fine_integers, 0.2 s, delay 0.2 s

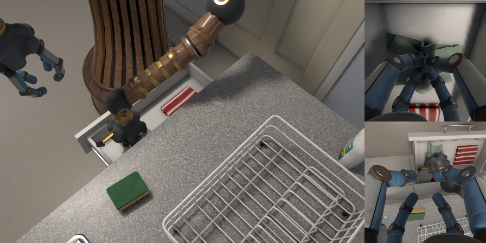R 703 -76 470, -6 22 -97, 2 97 22, 50, tips 0 -35 179, 35 0 179, 0 35 179, -35 0 179. L 686 100 51, -1 1 -100, 0 -100 -1, 10, tips 0 14 178, 15 -1 178, 0 -15 178, -14 -1 178. Camera 1208 284 1155, -49 0 -87, -2 100 1
70287,-7640,47001,-131,-30576,-3448,5024,0,-3496,17879,3490,8,17910,11,3487,17863,-3474,13,17923,68553,10044,5088,-31321,-9,97,965,0,1410,17779,1524,-104,17811,25,-1515,17800,-1434,-53,17824

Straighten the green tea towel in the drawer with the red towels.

70264,-7615,47010,-132,-30573,-3453,5019,0,-3503,17879,3428,8,17914,11,3521,17871,-3486,14,17919,70327,8538,3409,-31342,4,34,0,0,-611,16463,-1594,37,15693,27,1386,15795,1690,23,15629
